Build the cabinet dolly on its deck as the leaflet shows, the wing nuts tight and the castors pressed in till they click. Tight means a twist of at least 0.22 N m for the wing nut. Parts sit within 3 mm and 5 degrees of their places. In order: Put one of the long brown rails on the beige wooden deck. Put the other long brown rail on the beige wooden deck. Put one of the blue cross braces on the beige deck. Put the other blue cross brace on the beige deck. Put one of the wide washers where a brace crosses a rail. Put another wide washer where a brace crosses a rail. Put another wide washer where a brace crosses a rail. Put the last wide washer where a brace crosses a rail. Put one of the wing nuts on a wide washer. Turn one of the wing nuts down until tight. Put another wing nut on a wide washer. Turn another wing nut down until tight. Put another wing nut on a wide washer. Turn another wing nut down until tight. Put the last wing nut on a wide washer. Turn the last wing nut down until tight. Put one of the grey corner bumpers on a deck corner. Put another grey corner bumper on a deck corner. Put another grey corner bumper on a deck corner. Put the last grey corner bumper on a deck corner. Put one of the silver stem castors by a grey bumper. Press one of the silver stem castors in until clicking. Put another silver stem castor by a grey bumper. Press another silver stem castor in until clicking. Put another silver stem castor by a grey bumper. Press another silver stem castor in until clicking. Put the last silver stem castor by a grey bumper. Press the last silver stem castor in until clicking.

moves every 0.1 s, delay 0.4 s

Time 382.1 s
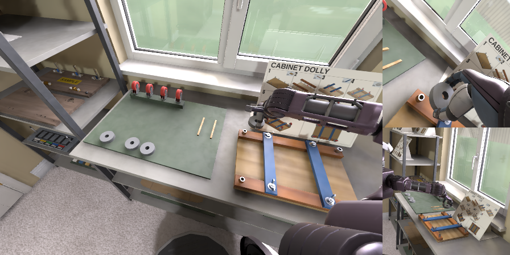C549 R563613356500600499527501596052t512509605i520573605m505574605r491535547l482534543e603551285 E485549

R480518501501498499500
R483519501
R490518500
R495515499t503525495r500501499l500501500
R499509499
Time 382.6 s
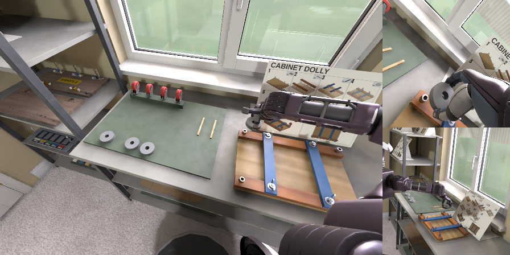C549 R559616356500600500526500596052t512509605i520573605m505574605r491535547l482534543e600552290 E485549

R499503499
hold
hold
R499500499
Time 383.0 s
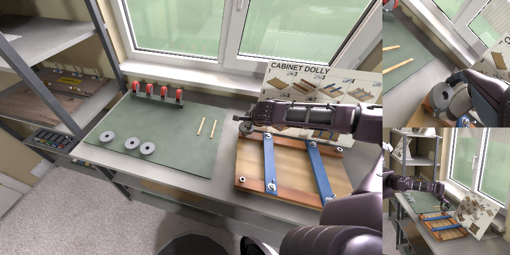C549 R556623356501600500525500597052t513509605i520573605m505573605r491535547l482535543e598553293 E485549

R499502499500500501500
R499504499
R500505500
R499505500
R499505499t501526495m500488498
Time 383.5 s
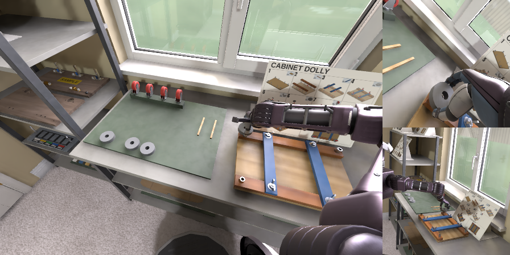C549 R556624356500600500525499597052t514509604i520574605m505573605r491536547l482535543e598553293 E485549

R499505499
R499505499
R499505499
R499505500
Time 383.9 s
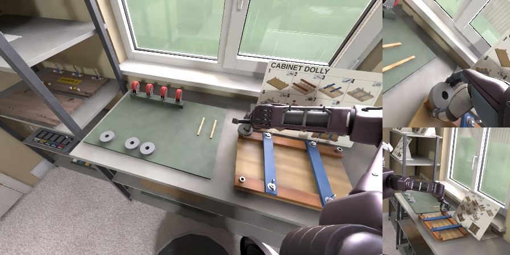C549 R556626356500600500525500597052t513509604i520574605m505573605r491536547l482535543e597554293 E485549

R499503500
R499501499
R499500499
hold
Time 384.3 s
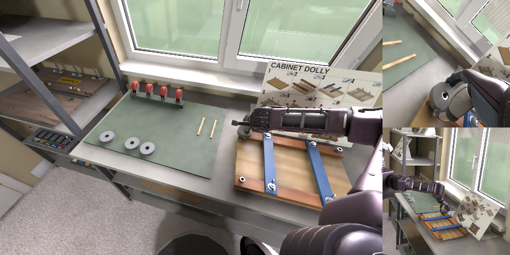C549 R556628356500600500525500597052t513509604i520574605m505574605r491536547l482535543e597555294 E485549

hold
Rt501513499i499493500m500493499
Rt501500500i500500501m500499500
Rt500498500i500502500m500502500
Rt500496500i500504500m500504500
Rt500489500i500508500m500509500r500500501l500500501
Ri500508500r500498505l500498504
Rt500494500i500501500m500503500r500499504l500499503
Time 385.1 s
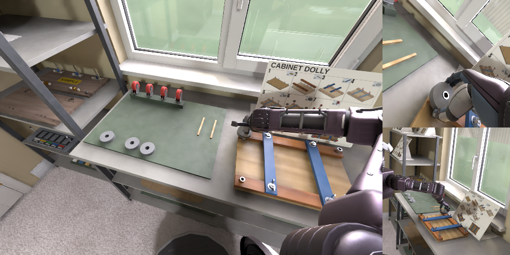C549 R556629356500600500525500597056t513507604i520575606m505575605r491536547l482535543e597555294 E485549

Rt500500499m500498500l501498505
Rt500502500r500500502
Rm500498500
Rr500500502
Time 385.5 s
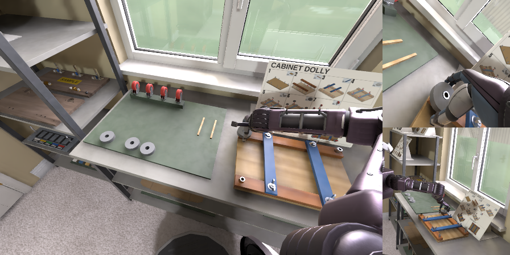C549 R556629356500600500525500597074t513497604i520583606m505583605r492534550l481534546e597555294 E485549

Rr500500502l500500501
Rl500500501
Rr500500502
hold
R498493499
R497482499
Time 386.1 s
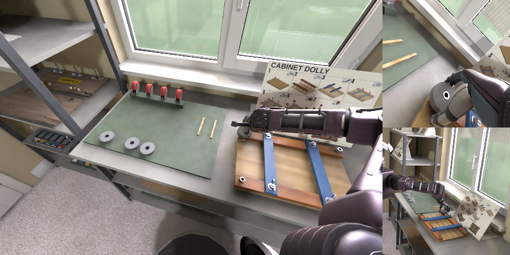C549 R556629356500600500525500597069t513499604i520580606m505580605r492534554l482533550e597555294 E485549

R488476499500498500500t500496500i500504500m500504500
R474481498499495500500
R457488497500492500500m500503500
R443495496500490499500
R435498495500488499500e466496534
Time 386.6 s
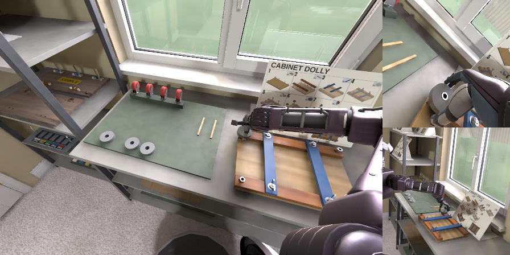C549 R555624356500600501525500597069t513499604i520580606m505580605r492534555l482533550e597553293 E485549

R432500494500488500500e460495535
R433499494500488500500
R433498494500488500500
R434498495500487501500e454500525
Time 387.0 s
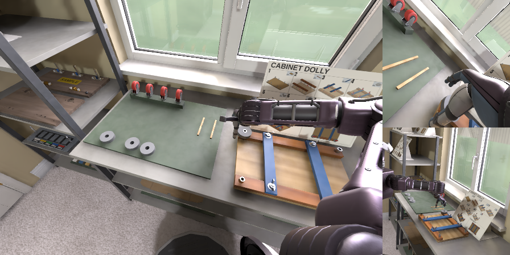C549 R536620355500600500513500599076t512495604i520584606m505584605r492534555l482533550e588552304 E485549

R433499494500487501500e449498523
R433499494500488500500
R432498494500488500500
R434500494500488500500
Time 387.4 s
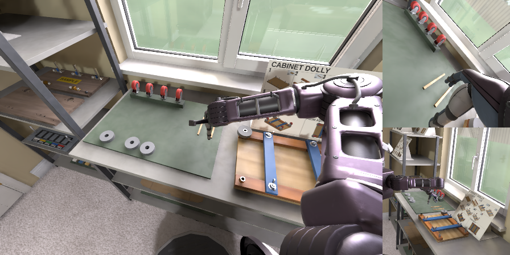C549 R509619353501600500496500600077t512495604i520584606m505584605r492534555l482533550e569551317 E485549

R434499494500487501500e446504507
R434499494500487501500e447501503
R434498494501488500500e446504500
R437498495501489500500e449505496
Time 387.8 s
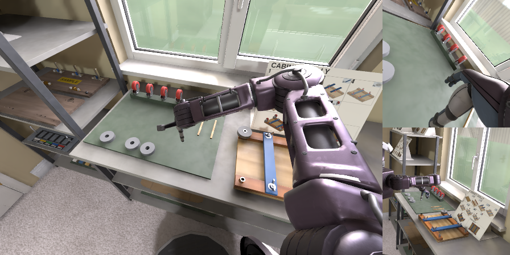C549 R481620351501600500478501598076t512495604i520584606m505584605r492534555l482533550e547552324 E485549

R444499495501490501500e454504493
R456500496500491501500
R469499497500494500500
R482499498501496500500
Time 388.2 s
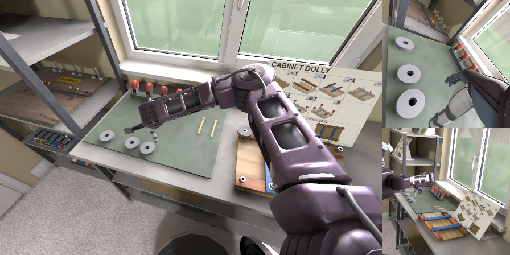C549 R454619349501600500462501592076t512495604i520584606m505584605r492534555l482533550e525553324 E485549

hold
R499499500
hold
hold
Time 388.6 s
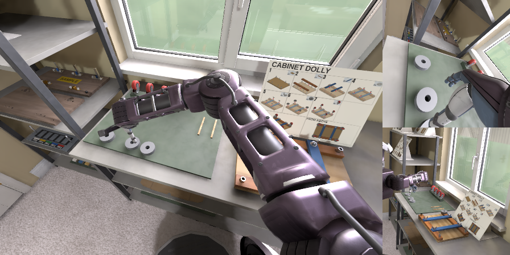C549 R437619348501600499452501588076t512495604i520584606m505584605r492534555l482533550e513554321 E485549

hold
hold
hold
hold
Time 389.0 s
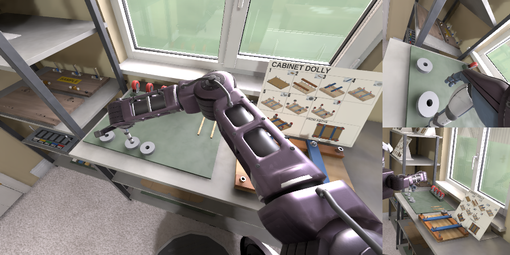C549 R436619348501600500451500587076t512495604i520584606m505584605r492534555l482533550e513554321 E485549

hold
R501500499
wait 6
R498512498
R496526497
R496532497
R498529498
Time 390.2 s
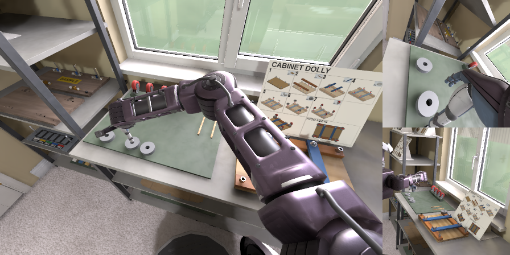C549 R437619348501600500451500587076t512495604i520584606m505584605r492534555l482533550e513554321 E485549

R500524498
R500517499
R500508499
hold
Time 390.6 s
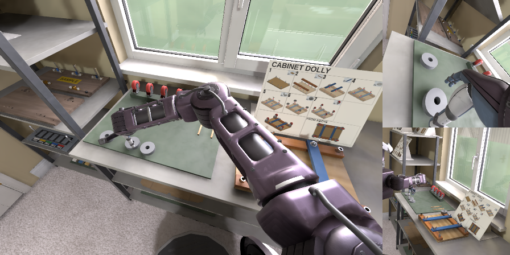C549 R436630347501600500451501587076t512495604i520584606m505584605r492534555l482533550e511562320 E485549

hold
Rt500505500i500496500m500495500
hold
Rt500505500i500496500
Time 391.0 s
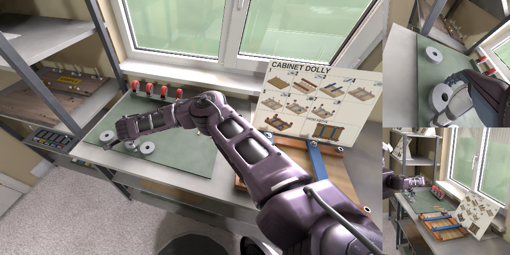C549 R436635347501600500451500587076t512495604i520584606m505584605r492534555l482533550e510566319 E485549

Rt500505500i500497500m500495500
R499500499t500505500i500497500m500495500
Rt500505500i500497500m500495500e497497500
Rt500505500i500497500m500495500
R500499499t500505500i500497500m500495500
Rt500499500i500497500m500500499
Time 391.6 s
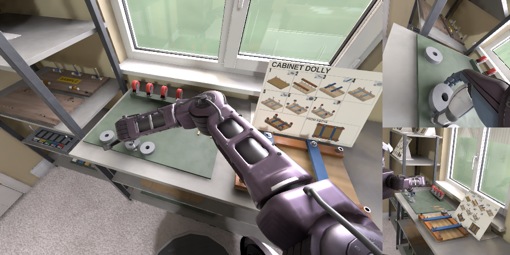C549 R436635347501600500451500587062t513502605i520578606m505576605r492534555l482533550e510566319 E485549

Rt500499500i500497500
Ri500497500
Ri500496500
Rm500500501
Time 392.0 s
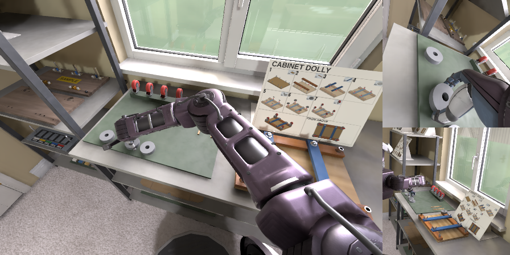C549 R436634347501600500451500587057t513505604i520574606m505573605r492534555l482533550e510564319 E485549

Rt500505501i499500500m500498501
Rt501515500i499496500m500493500r500500499l500500499
Rt501525497i499491499m500489498r500500498l501500498
Rt501525497i499488499m500488498
Ri499487499m500487498r500500498l501500498
Rt501524496i499486499r500500498l501500498
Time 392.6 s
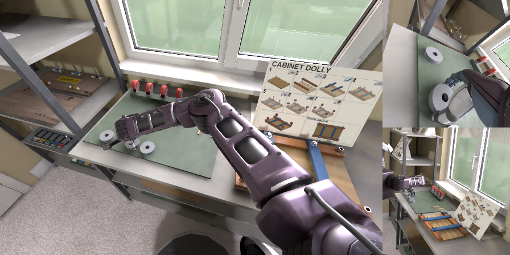C549 R436634347501600500451500587056t513504605i520572606m505573605r492534555l482533550e510564319 E485549

Rr500500498
Ri499487499r500500498l500500498
R500497499
R501487499r500500498l500500498
R504477498500499500500
R515475493500495500500
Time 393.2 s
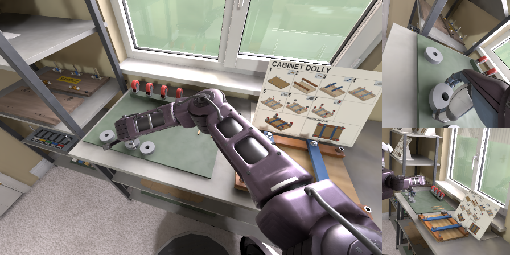C549 R436634347501600500451500587052t512507605i520572605m505572605r492534551l483533546e510564319 E485549

R529480489500490500500r500501498l500501499
R544486484500484500500e553480512
R555490481500481500500e562480509
R561491478499479500500
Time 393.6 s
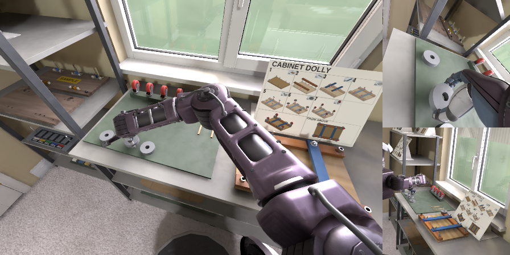C549 R438627346501600500448500586052t512507605i520572605m505572605r492534549l482533545e514559321 E485549

R560491477499479500500
R560493477499478499500r499501499l500501499
R561493477499478499500
R560492477499478499500e559478479
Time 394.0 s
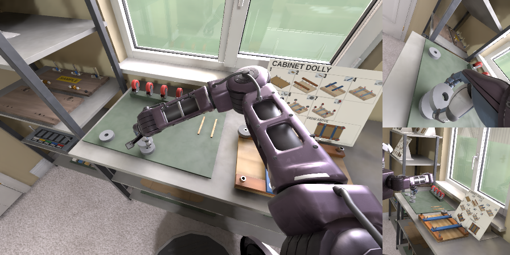C549 R459623339500600501429499570052t512507605i520572605m505572605r492535548l482534544e538552324 E485549

R561492477499478499500e562483472
R560492477499479499500e561493466
R560492478499479500500e562504458
R560492478499479500500e559514451
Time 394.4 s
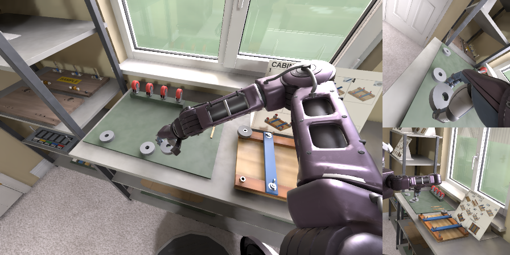C549 R483620330500600501411500545052t512507605i520572605m505572605r491536547l482535543e565546318 E485549

R560492478499478499500e555517446
R560492477500478499500
R558492478499478500500
R552493480499481500500
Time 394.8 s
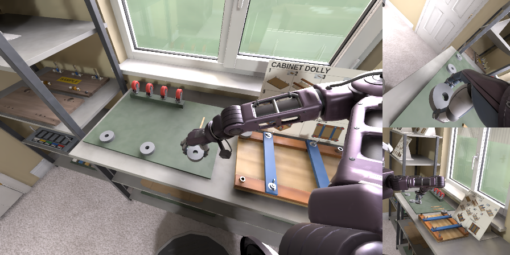C549 R508616321500600501402500518052t512507605i520572605m505572605r491536547l482535543e590547302 E485549

R544494483499483500500
R532495488499488499500
R522497492499492499500
R511499496499495499500
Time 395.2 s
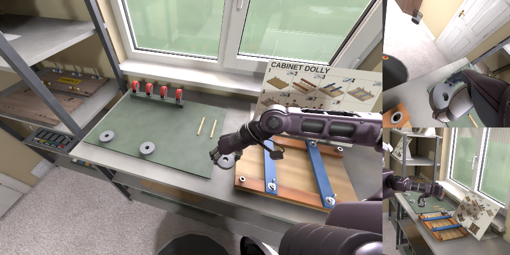C549 R532613313500600501401500488052t512507605i520572605m505572605r491536547l482535543e606553280 E485549

hold
hold
hold
hold
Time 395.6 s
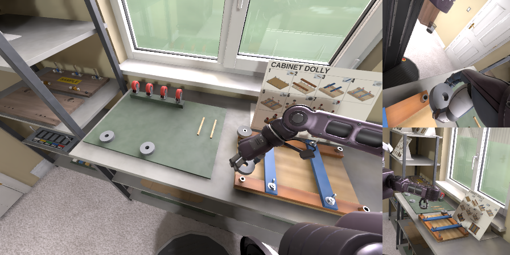C549 R542612309500600501403500475052t512507605i520572605m505572605r491536547l482535543e609556271 E485549

Rt503524497r500501500
hold
hold
hold
hold
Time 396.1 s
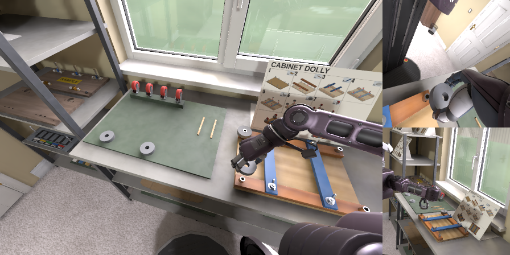C549 R542612309500600500403500475052t513507605i520572605m505572605r491536547l482535543e609555271 E485549

hold
hold
Rt500525496
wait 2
R498507494
R498514489
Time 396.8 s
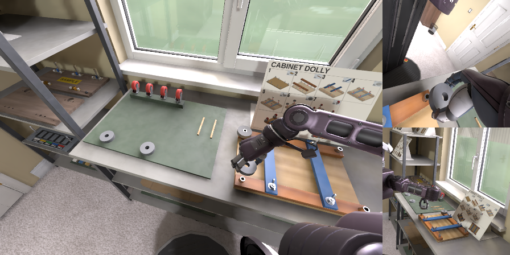C549 R542612309500600500403500475052t514507605i520572606m505572605r491536547l482535543e609555271 E485549

R498519488
R498519490
R498518494500499500500
R499515498
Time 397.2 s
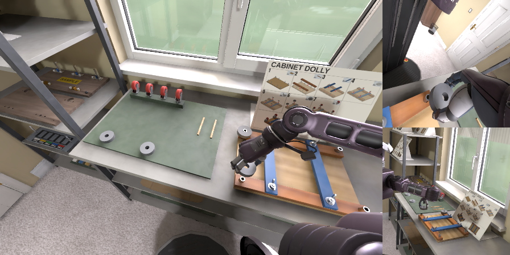C549 R542615307500600500403500475052t513507605i520572605m505572605r491536547l482535543e609556271 E485549

hold
R500502500
hold
hold
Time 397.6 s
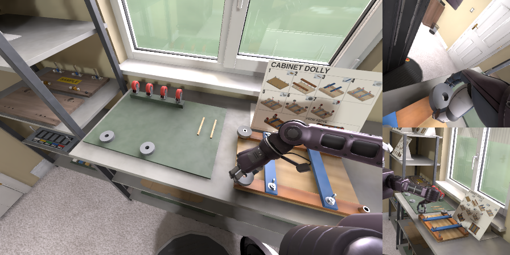C549 R541622304500600500403500474052t513507605i520572606m505572605r491536547l482535543e609556271 E485549

R499500500
R498502499
R498504499
R499505499
R500505500
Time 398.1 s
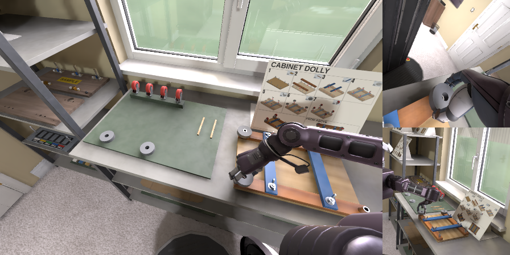C549 R542623304500600500403500474052t513507605i520572605m505572605r491536547l482535543e609556272 E485549

R499505500
R499505500
R499505500
R499505499
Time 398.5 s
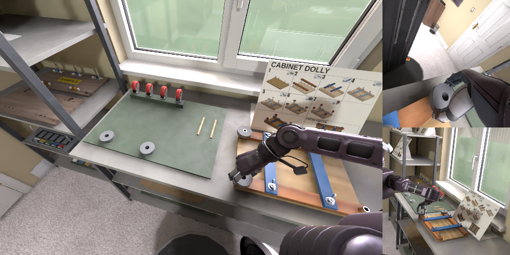C549 R541625304500600500403500474052t513507605i520572605m505572605r491536547l482535543e609556272 E485549

R499505499
R499504500
R499503500
hold
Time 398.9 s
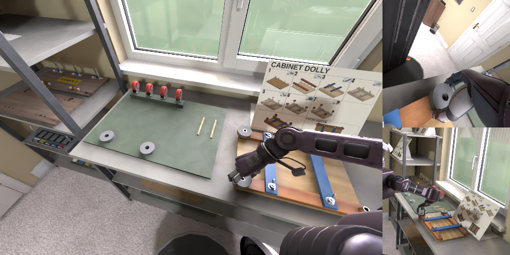C549 R541627304500600500403500474052t513507605i520572605m505572605r491536547l482535543e608556273 E485549

R499499500
hold
R499500500
hold
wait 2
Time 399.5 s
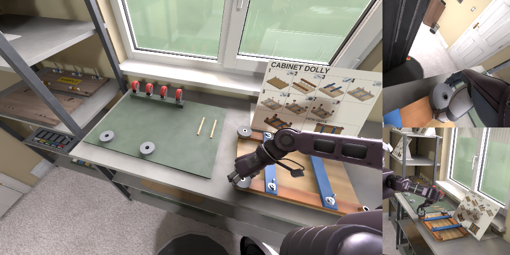C549 R541628304500600500403500474052t513507605i520571605m505572605r491536547l482535543e608556274 E485549

Rt501514499i499493500m500493499
Rt500501500i500499500m500499500
Rt500498500i500502500m500502500
Rt500496500i500504500m500504500
Rt500493500i500508500m500508500r500500501l500500501
Rr500498503
Rt500496500i500504500m500504500r500498506l500498504
Rr500499503l500499503
Rt500501500m500499500l501499505
Rr500500502l501499503
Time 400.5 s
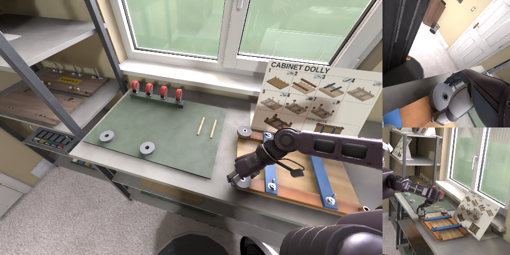C549 R541628304500600500403500474067t512499605i520579606m505579605r491536548l481535544e608556274 E485549

Rr500500502
Rl500500501
Rr500500502l500500501
R499494500
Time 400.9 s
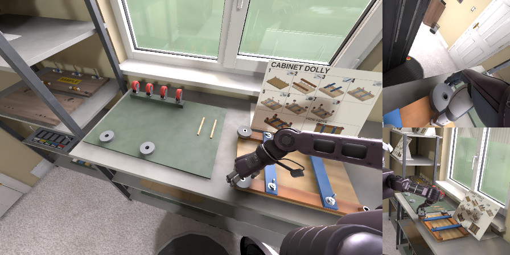C549 R541628304500600500403500474068t512499605i520580606m505580605r491535552l482533548e608557274 E485549

R497482501
R487476504t500496500i500504500m500504500r500499501
R472482511
R456490518500500500500
R443496524
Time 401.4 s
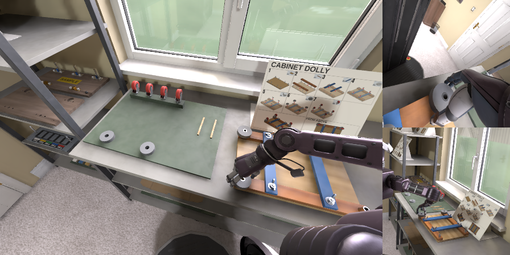C549 R541627304500600500403500474068t513499605i520580606m505580605r491534555l482533550e608556273 E485549

R437499526e457489562
R434499527e449490560
R433499527e444494553
R434499526e441498545
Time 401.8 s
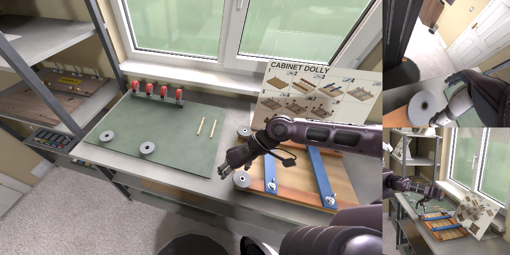C549 R528620310500600500403500474076t512495605i520584606m505583605r491534555l482533550e600553289 E485549

R434499526e439499538
R434498526501500501500e441503530
R434499526e439505524
R435500527e438509519
